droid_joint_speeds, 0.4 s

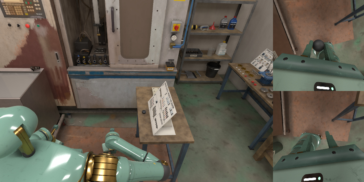R joints 26 54 -52 136 70 -102 76, 319 -201 1036, 32 13 -94, 37 -93 0, 46. L joints 25 36 -53 134 72 -123 88, 316 127 1042, 32 -13 -94, -37 -93 0, 37. Torso joints 496. Base. Camera -294 -353 1991, 80 1 -61, 4 -100 3

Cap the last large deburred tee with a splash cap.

[0.00, 0.00, 0.00, 0.00, 0.00, 0.00, 0.00, 0.58, 0.00, 0.00, 0.00, 0.00, 0.00, 0.00, 0.00, 0.76, 0.000, 0.037, 0.014, -0.042]
